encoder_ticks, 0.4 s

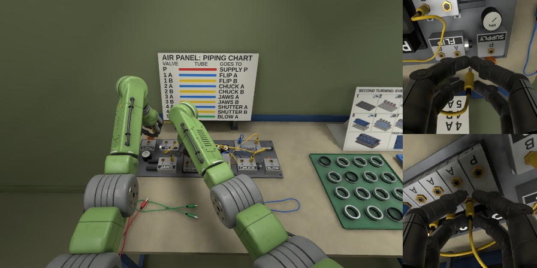R joints -26 35 33 33 28 -114 -1, 642 35 88, 18 -9 -98, 44 90 0, 5, tips 19 -11 146, 18 10 147, -18 11 147, -18 -11 147. L joints 1 26 48 41 45 -123 -56, 690 203 170, 27 -3 -96, 13 99 1, 0, tips 18 5 146, 18 -7 146, -18 -12 147, -18 11 147. Torso joints 776. Base. Head 0 46. Camera 116 1 744, 70 0 -72, 0 -100 0
1747,2446,2420,2427,2371,745,2036,5,19,-11,146,18,10,147,-18,11,147,-18,-11,147,2063,2349,2589,2511,2556,648,1414,0,18,5,146,18,-7,146,-18,-12,147,-18,11,147,776,0,0,2048,2048,2568

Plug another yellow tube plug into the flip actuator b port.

1747,2444,2421,2428,2371,745,2036,0,19,-6,146,18,4,146,-18,7,145,-18,-7,146,2063,2350,2588,2511,2556,649,1413,0,18,2,144,18,-2,143,-18,-4,144,-18,3,144,776,0,0,2048,2048,2569
